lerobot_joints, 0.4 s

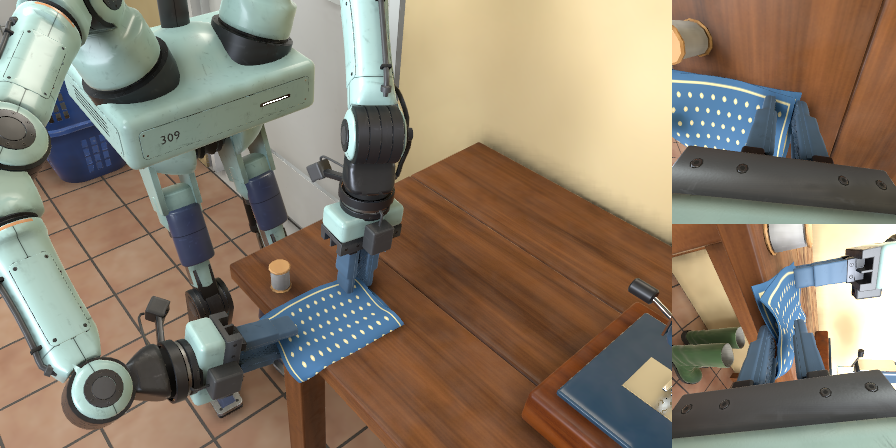R joints 43 82 38 50 14 76 -34, 493 -178 10, 9 97 -24, 2 24 97, 24. L joints -24 64 -8 74 -12 44 22, 472 -42 15, -1 -9 -100, 11 99 -9, 21. Torso joints 336. Camera 906 -421 591, -60 48 -64, 62 78 0
{"right_j1.pos": 42.9, "right_j2.pos": 81.9, "right_j3.pos": 38.3, "right_j4.pos": 49.7, "right_j5.pos": 14.2, "right_j6.pos": 76.0, "right_j7.pos": -33.9, "right_grip.pos": 25, "left_j1.pos": -24.0, "left_j2.pos": 64.4, "left_j3.pos": -8.0, "left_j4.pos": 74.1, "left_j5.pos": -11.8, "left_j6.pos": 44.0, "left_j7.pos": 22.0, "left_grip.pos": 22, "t1.pos": 336.3}

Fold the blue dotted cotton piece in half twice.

{"right_j1.pos": 43.0, "right_j2.pos": 81.5, "right_j3.pos": 38.4, "right_j4.pos": 49.5, "right_j5.pos": 14.3, "right_j6.pos": 76.4, "right_j7.pos": -33.7, "right_grip.pos": 25, "left_j1.pos": -23.9, "left_j2.pos": 64.5, "left_j3.pos": -8.0, "left_j4.pos": 74.0, "left_j5.pos": -11.8, "left_j6.pos": 44.0, "left_j7.pos": 21.9, "left_grip.pos": 22, "t1.pos": 336.2}
